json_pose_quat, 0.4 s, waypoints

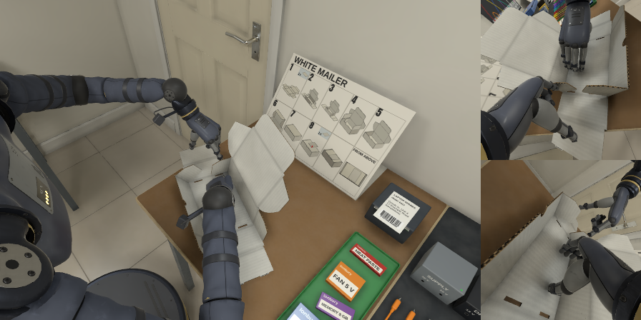R 487 -39 820, 36 -3 -93, 17 99 3, 72, tips 14 3 124, 21 90 125, 4 90 125, -12 90 122, -27 91 108. L 522 130 862, 0 0 -100, -46 89 0, 71, tips 15 13 123, 14 -104 124, 6 -44 74, -10 -40 66, -22 -39 60. Base. Camera 244 -478 1569, 37 55 -75, 83 -55 1
{"right": {"position": [0.487, -0.039, 0.820], "rotation": [0.184, 0.084, 0.979, 0.000], "gripper": 0.072, "thumb": [0.014, 0.003, 0.124], "index": [0.021, 0.090, 0.125], "middle": [0.004, 0.090, 0.125], "ring": [-0.012, 0.090, 0.122], "little": [-0.027, 0.091, 0.108]}, "left": {"position": [0.522, 0.130, 0.862], "rotation": [0.000, -0.234, 0.972, -0.001], "gripper": 0.071, "thumb": [0.015, 0.013, 0.123], "index": [0.014, -0.104, 0.124], "middle": [0.006, -0.044, 0.074], "ring": [-0.010, -0.040, 0.066], "little": [-0.022, -0.039, 0.060]}, "base": [0.000, 0.000, 0.000]}

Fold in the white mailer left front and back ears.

{"right": {"position": [0.487, -0.046, 0.801], "rotation": [0.174, 0.085, 0.981, -0.004], "gripper": 0.057, "thumb": [0.025, 0.006, 0.124], "index": [0.022, 0.080, 0.125], "little": [-0.027, 0.091, 0.109]}, "left": {"position": [0.536, 0.081, 0.839], "rotation": [-0.002, -0.232, 0.973, 0.001], "gripper": 0.072, "thumb": [0.015, 0.012, 0.123], "index": [0.017, -0.107, 0.123], "little": [-0.021, -0.039, 0.060]}}
